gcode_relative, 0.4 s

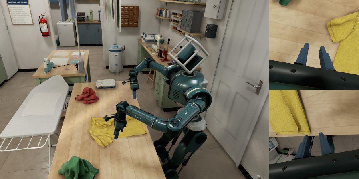R 391 -186 1013, 0 34 -94, 0 -94 -34, 26. L 585 268 1014, 21 0 -98, 0 -100 0, 28. Base. Camera 639 1154 1790, -16 -88 -46, -99 17 2

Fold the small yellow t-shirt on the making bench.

T1 G91 G1 X0.9 Y17.1 Z-23.0 A-4.6 B0.0 C0.0 S26.0
T2 G91 G1 X3.5 Y-3.8 Z-4.1
